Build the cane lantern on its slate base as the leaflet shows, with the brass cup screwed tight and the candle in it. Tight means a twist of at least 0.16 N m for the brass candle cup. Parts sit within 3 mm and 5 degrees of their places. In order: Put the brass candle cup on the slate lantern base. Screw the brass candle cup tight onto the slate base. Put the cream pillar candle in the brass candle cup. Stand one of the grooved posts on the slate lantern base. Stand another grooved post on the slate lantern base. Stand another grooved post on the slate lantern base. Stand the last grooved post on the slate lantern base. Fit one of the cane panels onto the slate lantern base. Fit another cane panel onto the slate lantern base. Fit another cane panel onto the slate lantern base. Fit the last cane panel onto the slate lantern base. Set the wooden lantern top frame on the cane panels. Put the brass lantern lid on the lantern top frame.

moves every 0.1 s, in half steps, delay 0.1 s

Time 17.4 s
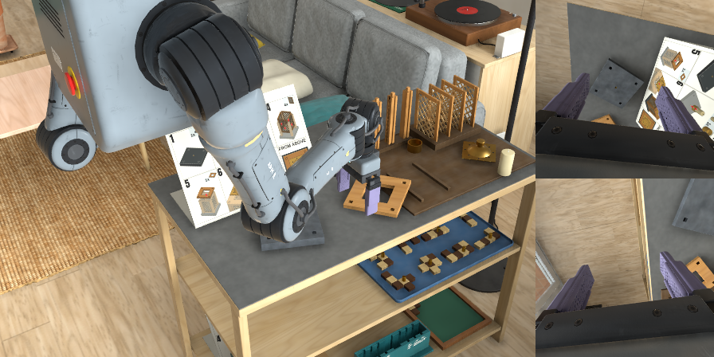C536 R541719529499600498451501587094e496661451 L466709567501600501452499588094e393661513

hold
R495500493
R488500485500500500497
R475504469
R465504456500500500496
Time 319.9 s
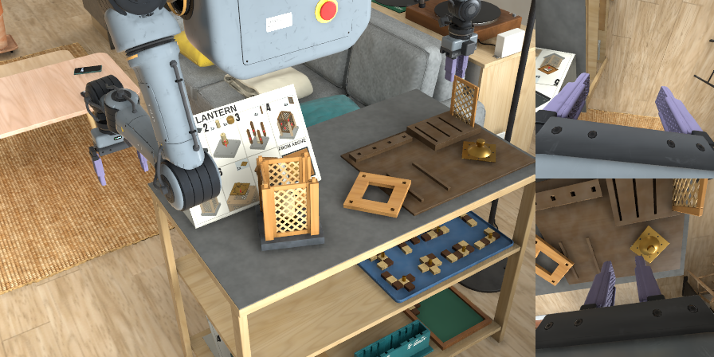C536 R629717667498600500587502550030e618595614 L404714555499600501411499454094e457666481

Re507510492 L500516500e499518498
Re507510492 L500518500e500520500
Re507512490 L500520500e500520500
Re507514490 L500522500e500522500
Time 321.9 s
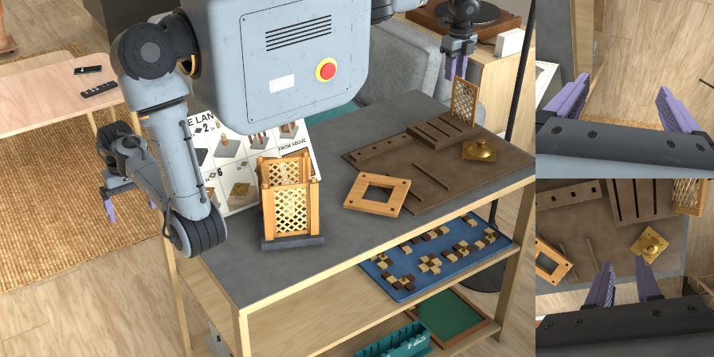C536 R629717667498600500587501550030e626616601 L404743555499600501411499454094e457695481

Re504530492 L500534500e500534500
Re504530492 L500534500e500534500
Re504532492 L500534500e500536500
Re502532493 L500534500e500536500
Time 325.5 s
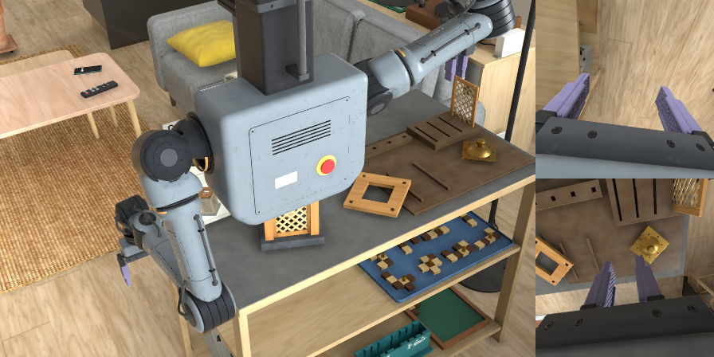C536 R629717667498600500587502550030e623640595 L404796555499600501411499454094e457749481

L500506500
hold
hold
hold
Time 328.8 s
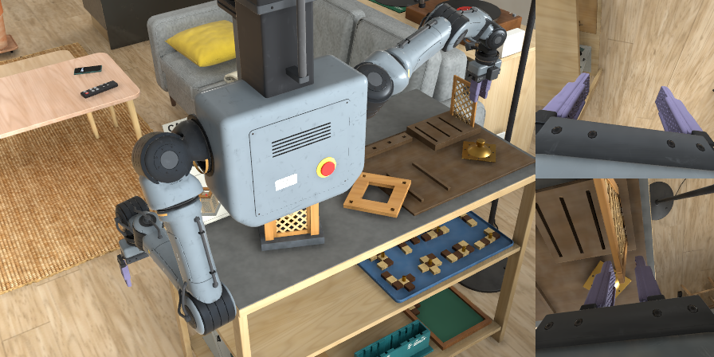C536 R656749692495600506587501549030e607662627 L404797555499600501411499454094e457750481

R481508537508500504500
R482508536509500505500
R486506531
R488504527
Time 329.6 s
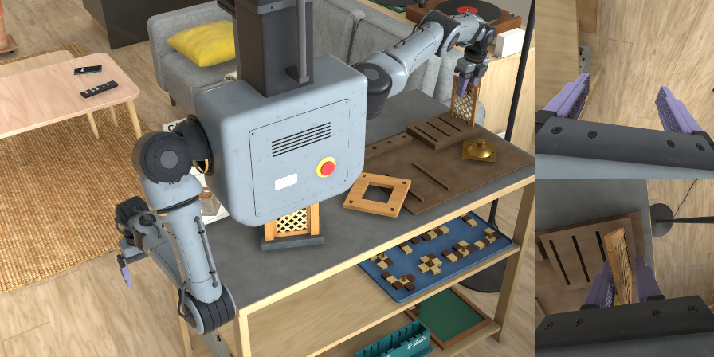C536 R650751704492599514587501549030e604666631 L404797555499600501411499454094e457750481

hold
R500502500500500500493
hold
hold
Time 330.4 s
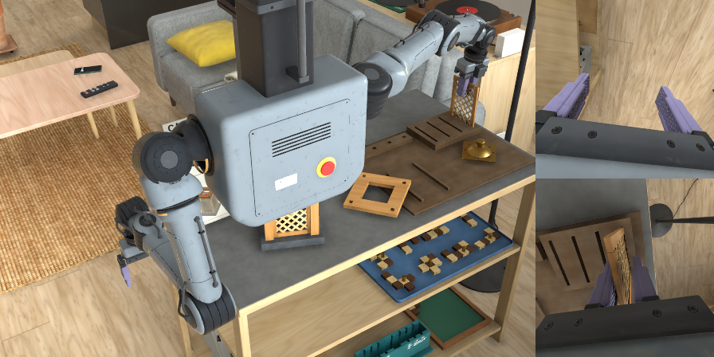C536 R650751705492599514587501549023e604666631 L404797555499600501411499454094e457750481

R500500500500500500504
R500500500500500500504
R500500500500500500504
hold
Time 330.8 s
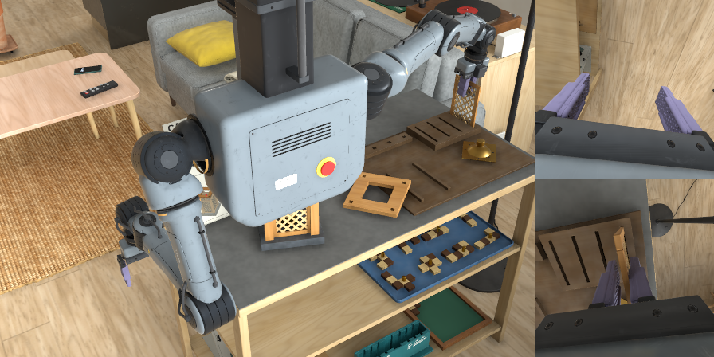C536 R650751705492599514587501549017e604666631 L404797555499600501411499454094e457750481

hold
R500500500500500500496
hold
hold
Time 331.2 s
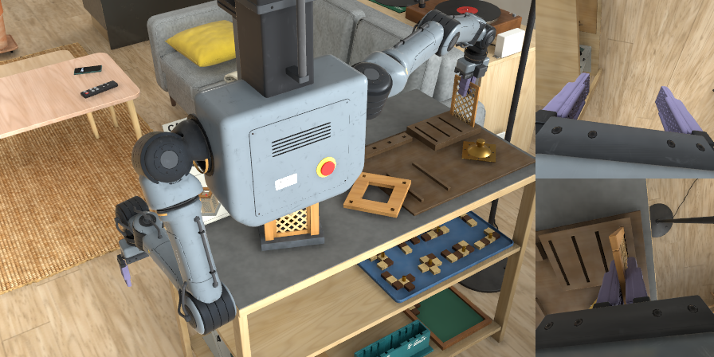C536 R650751705492599514587501549010e604666631 L404797555499600501411499454094e457750481

hold
R500500500500500500497
R500500500500500500497
R500500500500500500497
R500500500500500500497
R500500500500500500497
R500496500500500500497e502492499
R500488500500500500497
R501478502500500500497
R501468502500500500497
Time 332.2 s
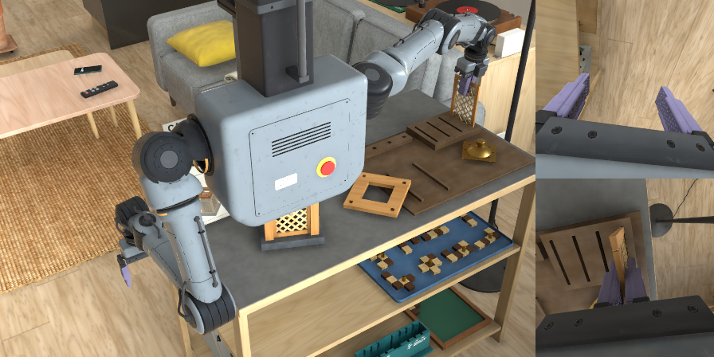C536 R650750704492599514587501549009e604665631 L404797555499600501411499454094e457749481

R495462496500500500497
R485464491
R475472484
R466480473498500501497
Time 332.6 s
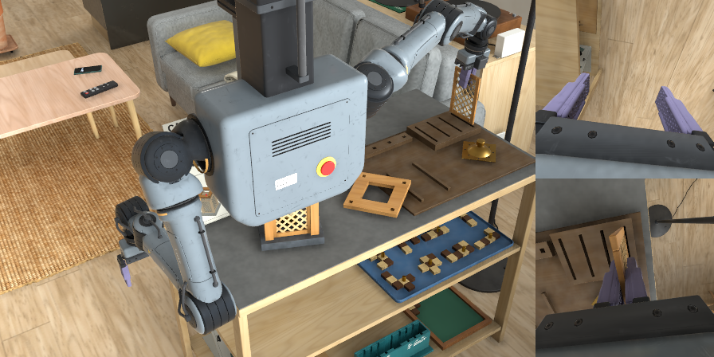C536 R649743704492599514587500549009e604657629 L404797555499600501411499454094e457749481

R463484468498500501497e505436471
R464482467500500500497
R469476466500500500497
R474470467498500501497
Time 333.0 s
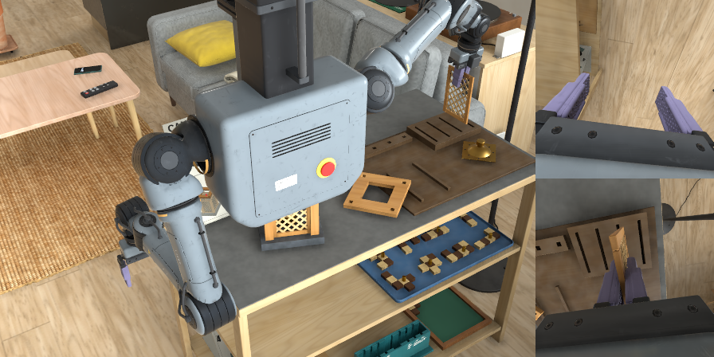C536 R641739697492599514587500549009e606643622 L404797555499600501411499454094e457750481

R477468467498500501497
R480466467497500500497
R480466467498500501497
R478466469500500500497
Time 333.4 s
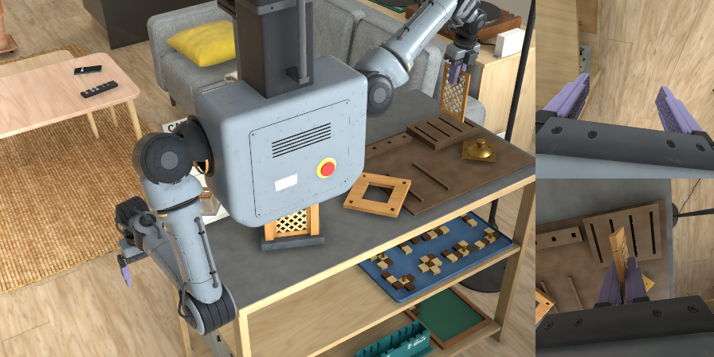C536 R635731689492599513587501549009e607630613 L404797555499600501411499454094e457750481

R479466466500500500497
R479464466498500501497
R480466465498500501497
R480468465500500500497
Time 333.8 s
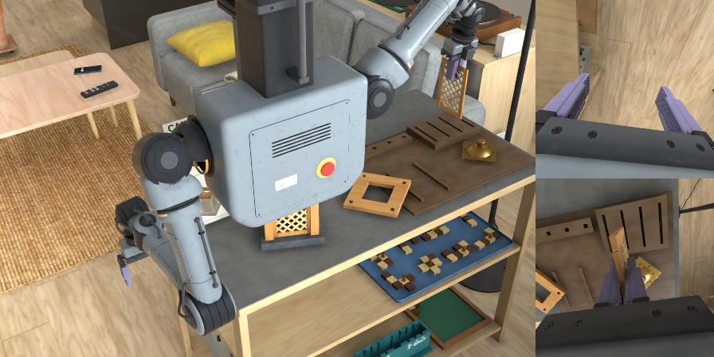C536 R631724682491599514587501549009e606623607 L404797555499600501411499454094e457750481

R479468466500500500497e500468460
R480466467498500501497
R482468471500500500497
R485472474500500500497
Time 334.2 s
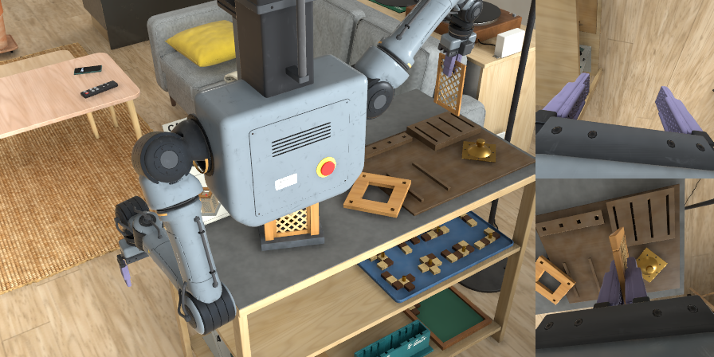C536 R627717675491599514587501549009e605616598 L404797555499600501411499454094e457750481

R487478480498500501497
R491486489498500501497
R496494495500500500497
R499498498500500500497
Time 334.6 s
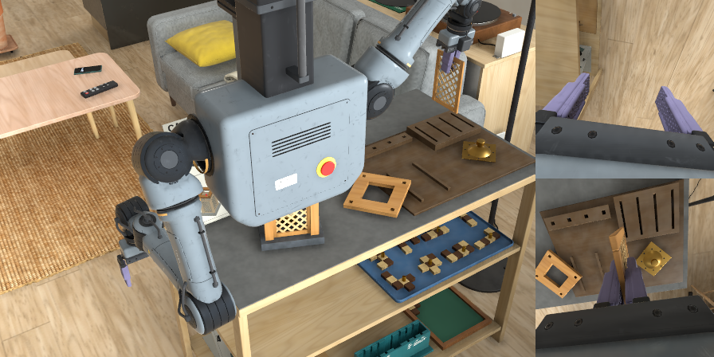C536 R624712670491599513587501549009e604611593 L404797555499600501411499454094e457750481

R499500498500500500497
R500500500500500500497
R500500500500500500497
R500500500500500500497
R500500500500500500497 L500498500
R500500500500500500497 L500494500
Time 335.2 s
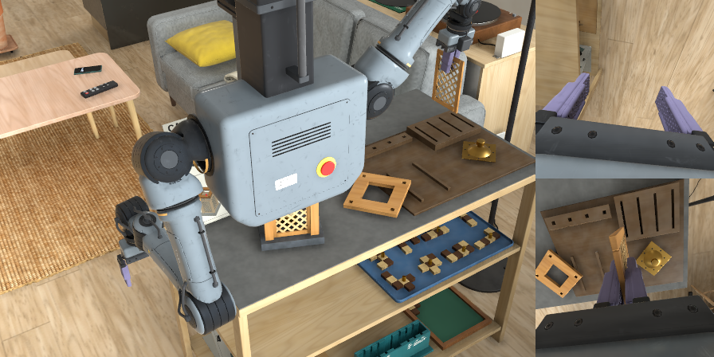C536 R624712670491599514587501549009e604611592 L404797555499600501411499454094e457750481

R500500500500500500497e504496505 L500492500e500490500
R500500500500500500497 L500490500
R500502500500500500497e506492505 L500488500e500484500
R500502500500500500497e506490505 L500484500e500482500
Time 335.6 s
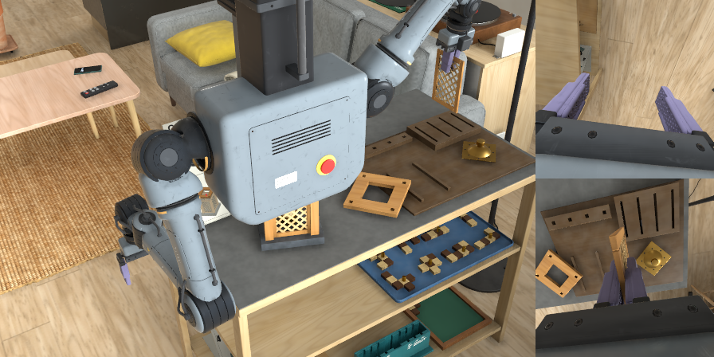C536 R624711670492599514587501549009e604610593 L404795555499600501411499454094e457748481

R500500500500500500497e505488506 L500482500e500478500
R500502500500500500497e508490507 L500480500e500480500
R500500500500500500497e508488507 L500476500e500476500
R500500500500500500497e508486507 L500474500e500474500
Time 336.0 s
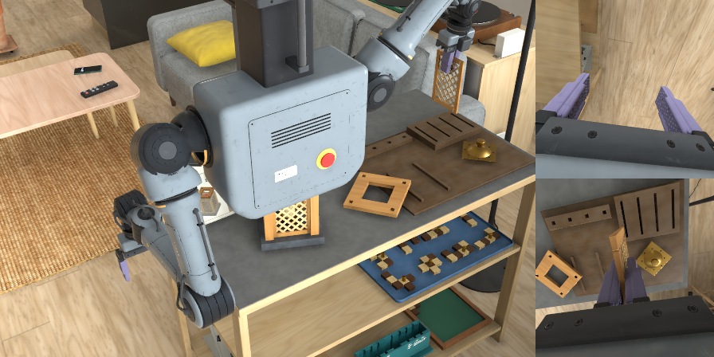C536 R624712670491599514587501549009e606608594 L404791555499600501411499454094e457744481

R500500500500500500497e509486508 L500474500e500472500
R500500500500500500497e509484508 L500472500e500470500
R500500500500500500497e510484510 L500468500e500468500
R500500500500500500497e510484510 L500466500e500466500
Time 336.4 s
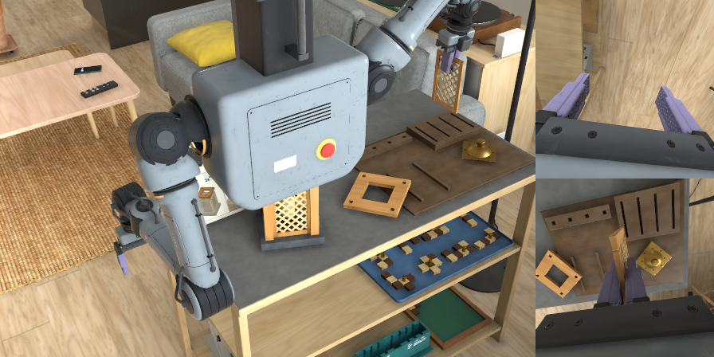C536 R624712670491599513587501549009e608605596 L404785555499600501411499454094e457738481

R500500500500500500497e509482511 L500466500e500464500
R500500500500500500497e510482513 L500464500e500462500
R500502500500500500497e511482511 L500462500e500460500
R500500500502500499497e510482513 L500460500e500460500
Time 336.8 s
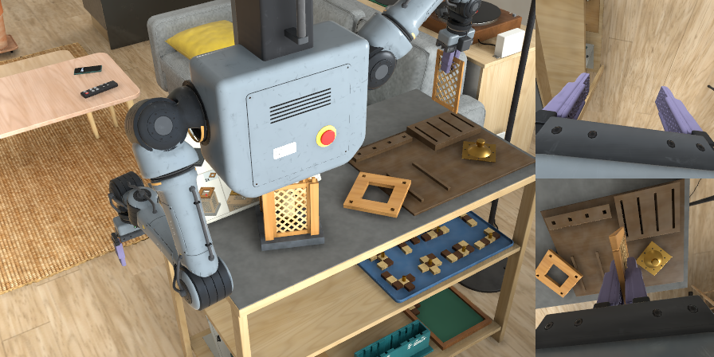C536 R624712670491599513587501549009e610600599 L404776555499600501411499454094e457727481

R500500500502500499497e510482513 L500460500e500460500
R500500500500500500497e510484513 L500458500e500460500
R500500500500500500497e510484513 L500456500e500460500
Re510484513 L500456500e500460500
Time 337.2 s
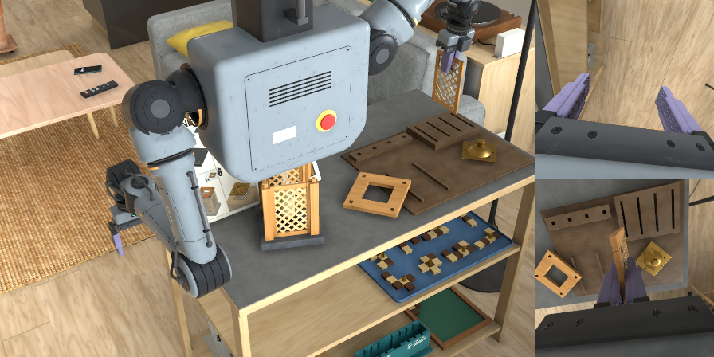C536 R624712670491599513587501549009e612597601 L404768555499600501411499454094e457721481

Re510484513 L500456500e500460500
R502500499500500500497e510486513 L501454502e500460500
R502500499500500500497e510486513 L501454502e500460500
R500500500e509488511 L500458500e500460500
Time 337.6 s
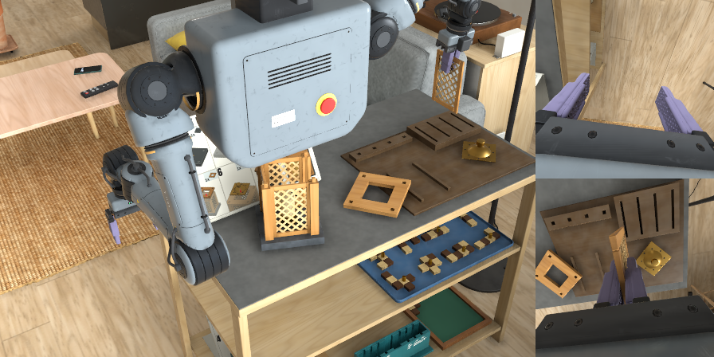C536 R624712670492599514587501549009e614594604 L404757555499600501411499454094e457712481

R498500501500500500497e507488512 L500460500e500460500
R500498500500500500497e507488512 L500460500e500460500
R500500500e507488510 L500462500e500460500
R500500500500500500497e507490510 L500462500e500460500
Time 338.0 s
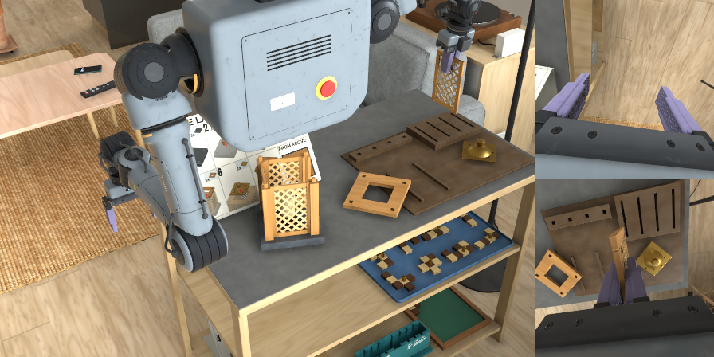C536 R624712670491599513587501549009e616591607 L404748555499600501411499454094e457703481

Re507490510 L500460500e500460500
Re507490510 L500460500e500460500
R501498502502500499497e506492508 L500462500e500460500
R500498500502500499497e506492508 L500460500e500460500
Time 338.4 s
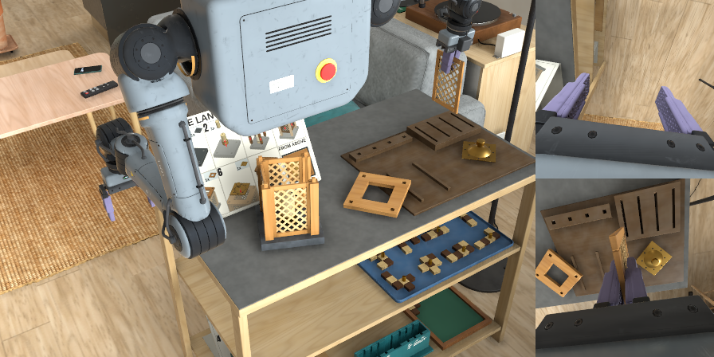C536 R624712670491599513587501549009e617589609 L404739555499600501411499454094e457694481

R500500500500500500497e506494508 L500458500e500460500
R500500500500500500497e506496508 L500460500e500460500
Re506494505 L500464500e500460500
Re505496504 L500464500e503460500
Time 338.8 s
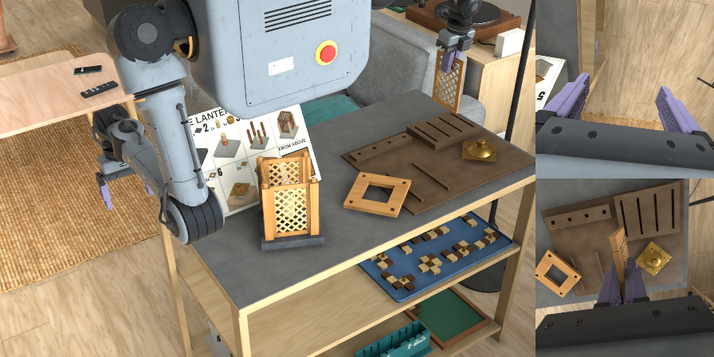C536 R624712670491599513587501549009e619587610 L404730555499600501411499454094e457685481

Re505498504 L500464500e503460500
Re505498504 L500466500e500460500
Re504498502 L500468500e500460500
Re503500500 L500468500e502462499
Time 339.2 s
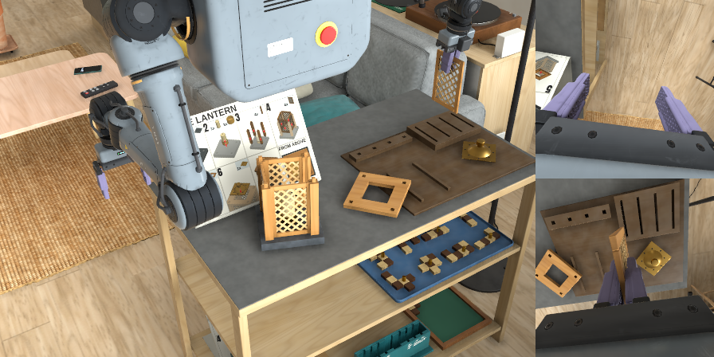C536 R624712670491599513587501549009e620587611 L404722555499600501411499454094e457676481

R500498500500500500497e503500500 L500470500e502468499
R500498500500500500497e502500499 L500474500e500474500
Re502500499 L500476500e500478500
Re502500499 L500478500e500478500
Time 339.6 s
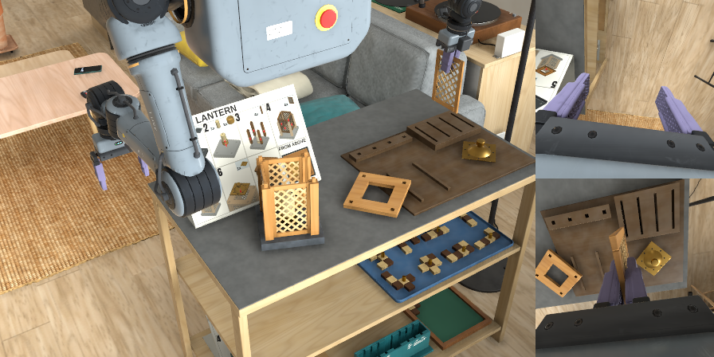C536 R624712670491599513587501549009e621587611 L404716555499600501411499454094e457669481

R498498501500500500497e502500499 L500480500e500480500
R498498501500500500497e502500499 L500482500e500484500
L500484500
R502498499500500500497e500500500 L500488500e500488500
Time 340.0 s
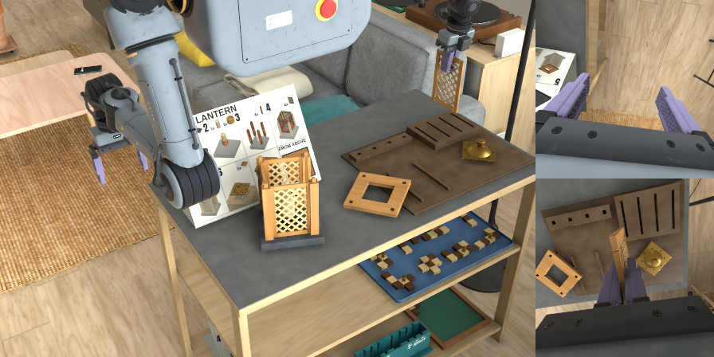C536 R624712670491599513587501549009e621587611 L404712555499600501411499454094e457664481

R500498500 L500490500
L500494500
R500500500500500500497
hold
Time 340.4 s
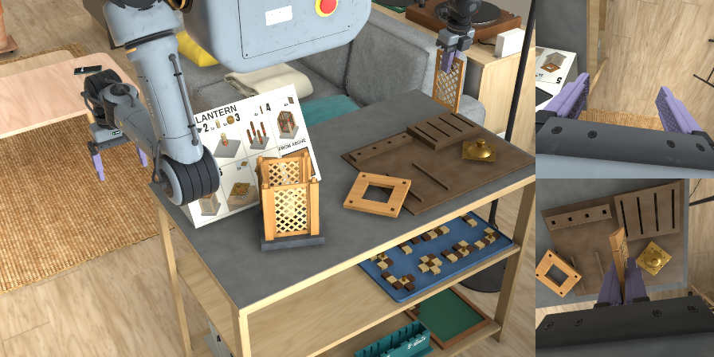C536 R624712670491599513587501549009e621588611 L404710555499600501411499454094e457663481

R500498500500500500497 L500498500
R499500498500500500497 L500498500
R500500500500500500497
R500500500500500500497
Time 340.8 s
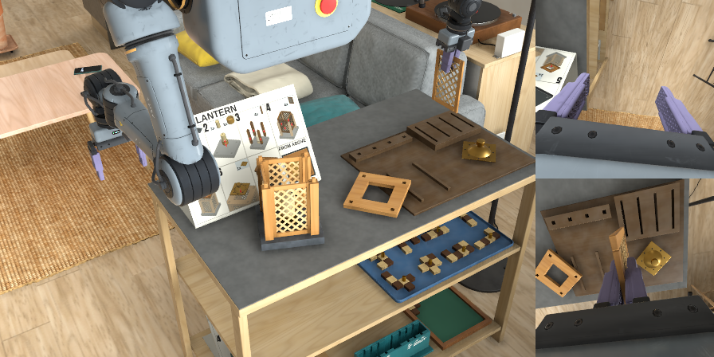C536 R624712670492599513587501549009e621587611 L404709555499600501411499454094e457663481

R495498496
R489496489500502500497
R477494480500504500500
R461490469500506500500
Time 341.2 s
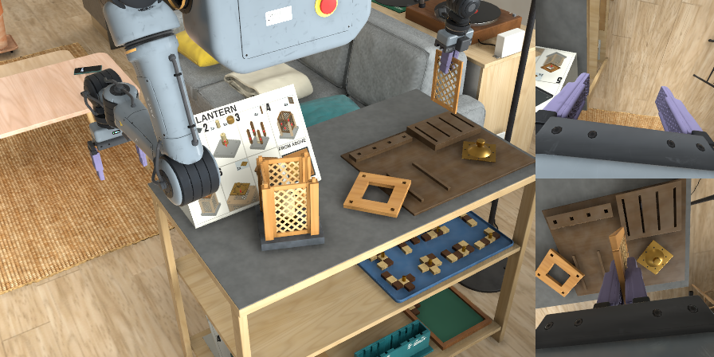C536 R622711668492599513588501548009e621586611 L404709555499600501411499454094e457663481

R447488457500506500500
R440486448500508500500
R436486443498508501500
R433484443498508501500
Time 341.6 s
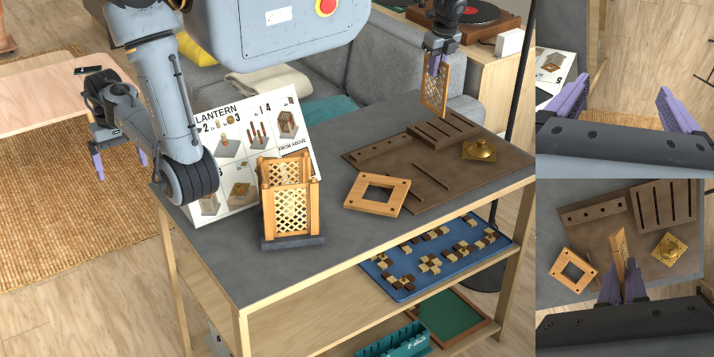C536 R610708658493599514590500543009e620576611 L404709555499600501411499454094e457663481

R432484444500510503500
R433484446501510502500
R433486446500508500500
R433486446500508500500
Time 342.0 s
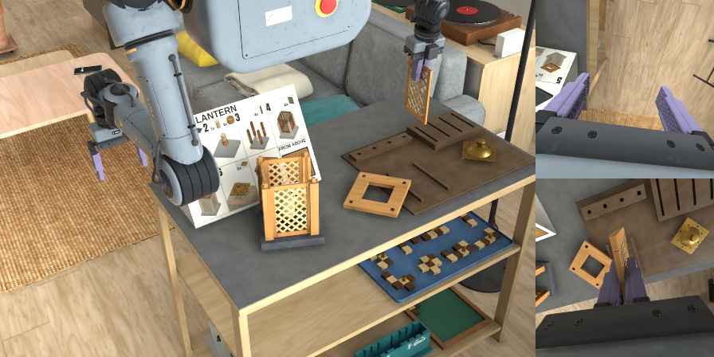C536 R595705646493599515593501537009e619569611 L404709555499600501411499454094e457663481

R433484446498508501500
R435484444498508501500
R435484444500508500500
R433486443500510500500
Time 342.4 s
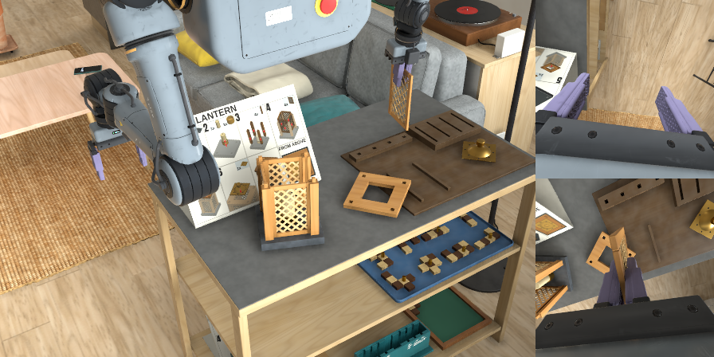C536 R578701632494599515595501530009e619568611 L404709555499600501411499454094e457663481

R435486444500510500500
R433486446498508501500
R432490444498508501500
R432496444500506500500
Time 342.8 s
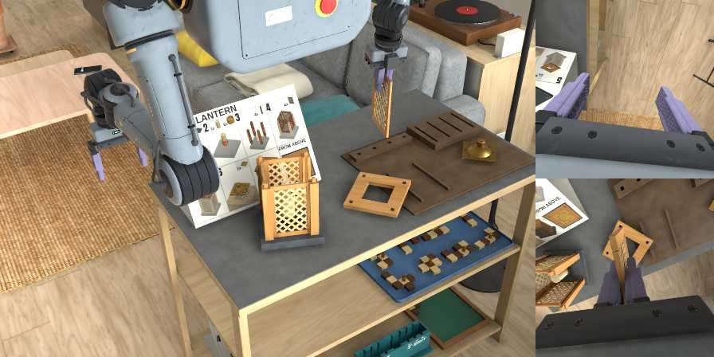C536 R565698621495599515597502524009e620572611 L404709555499600501411499454094e457663481

R430500445500506500500
R430500445499506498500
R430500445499506498500
R430502445500506500500
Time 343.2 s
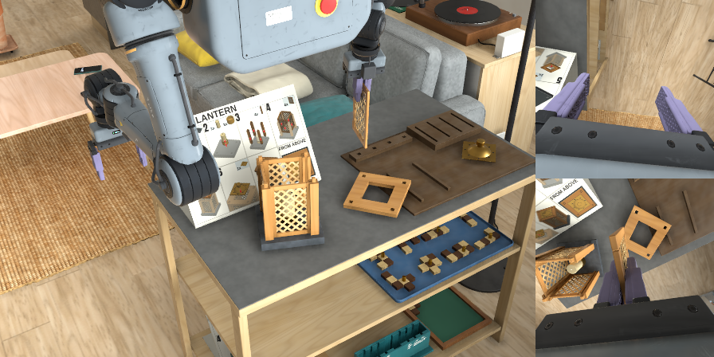C536 R550698608496599515598501519009e621591610 L404709555499600501411499454094e457663481

R439502453500506500500e450636498
R462502471
R479502486e461552515
R485502487499502498500e461532528
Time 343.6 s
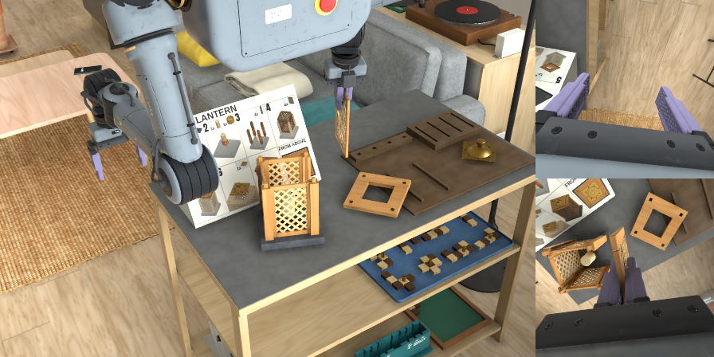C536 R539698600496599515599502516009e613617609 L404709555498600501411499454094e457662481

R481502485e456520541
R481502485500502500500e449504555
R482502486e442492565
R483502488e434488568
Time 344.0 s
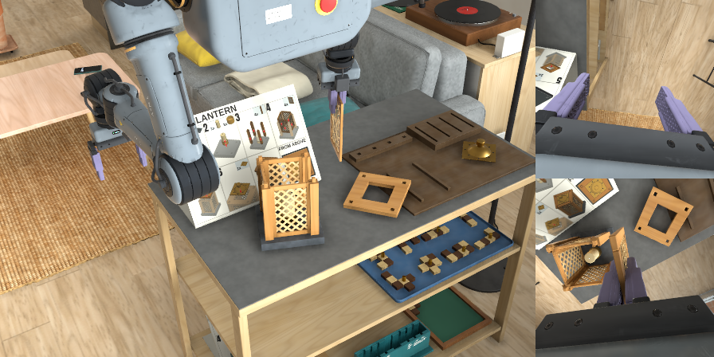C536 R534698597496599516599502514009e603622618 L404709555498600501411499454094e457662481

R482502483497502500500e418486573
R477500480
R475498481499502498500
R474498479e344468572
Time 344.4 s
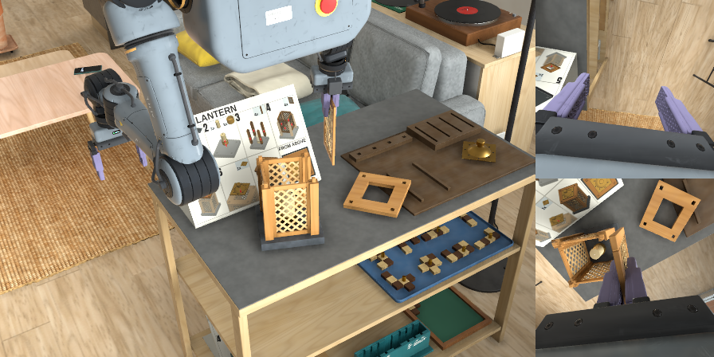C536 R529699593496599515599502513009e585620634 L404709555498600501411499454094e457663481

R473500481502502499500e345470554
R468504482e357482527
R457508477499502498500e363488509
R455508481e387490501
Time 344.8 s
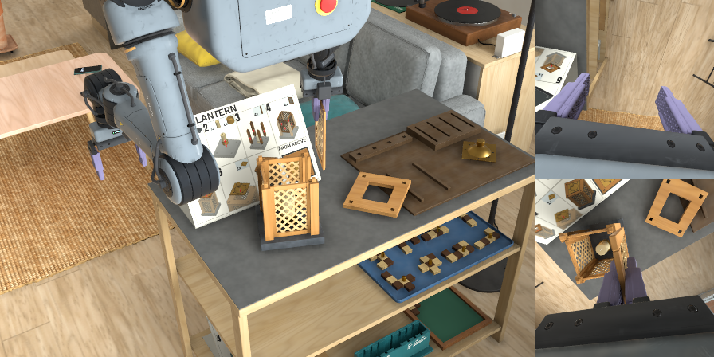C536 R523699589496599516599502512009e553614645 L404710555498600501411499454094e457662481

R466506488e429490496
R484506495
hold
R499500498
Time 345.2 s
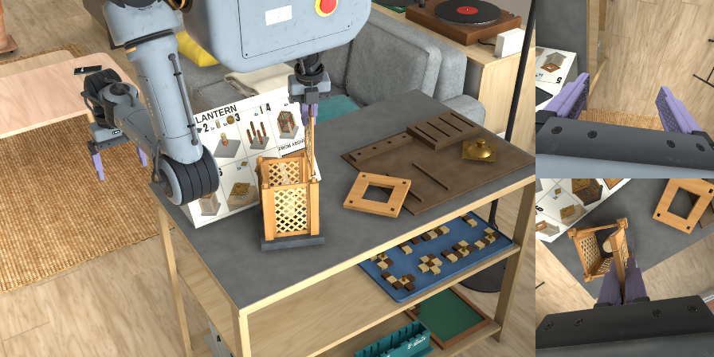C536 R517701587497599516599501512009e536613645 L404709555499600501411499454094e457662481

hold
hold
Re490494500
hold
R499502498e484488499
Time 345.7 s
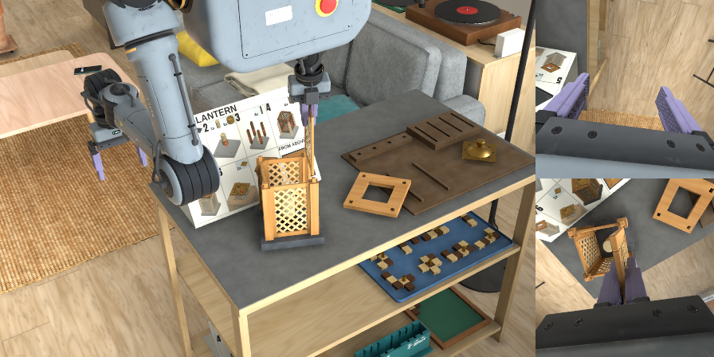C536 R517701586497599516599501511009e535612645 L404709555499600501411499454094e457663481

R500504500e480484500
R500504500
R502504499
R500506500
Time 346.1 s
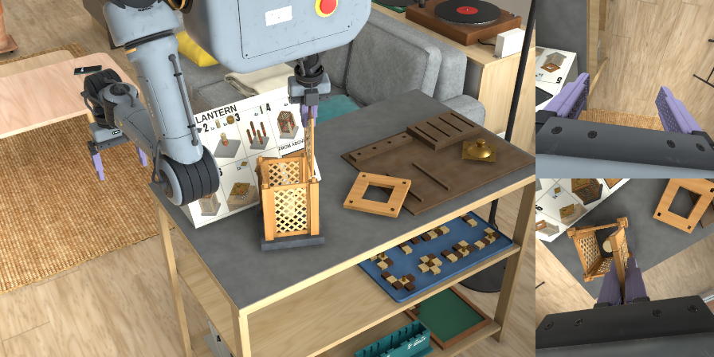C536 R517701586497599515599501512009e532610645 L404709555499600501411499454094e457663481

R498508501
R500506500
R502506499
R500506500
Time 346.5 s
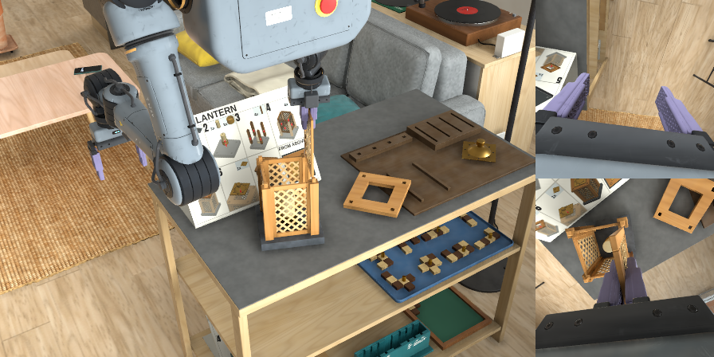C536 R516703586497599515599501512009e533611645 L404709555499600501411499454094e457663481

R500506500
R500506500
R500506500
R500506500
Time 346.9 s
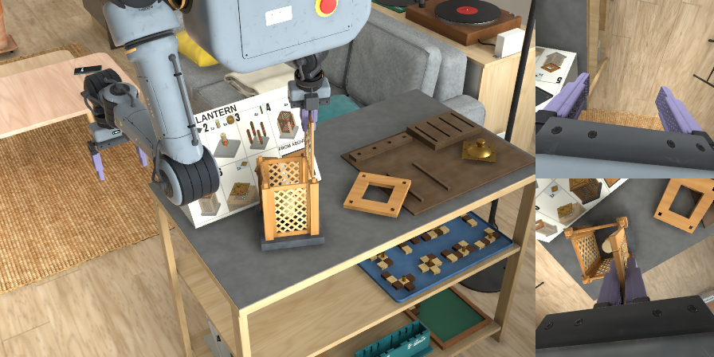C536 R517704586497599515599501512009e534612645 L404709555499600501411499454094e457663481

R500508500
R500508500
R500508500
R500508500
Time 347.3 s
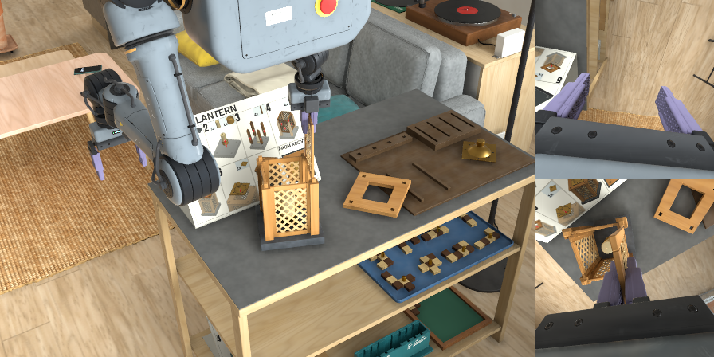C536 R517706586497599516599501512009e535613645 L404709555499600501411499454094e457663481

R500510500
R500510500e515510496
R500510500
R500510500
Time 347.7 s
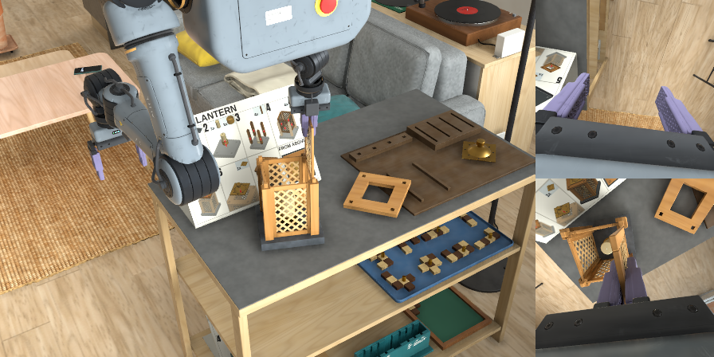C536 R517708586497599515599501512009e537615644 L404709555499600501411499454094e457663481

R500512500
R500512500
R500510500
R500510500
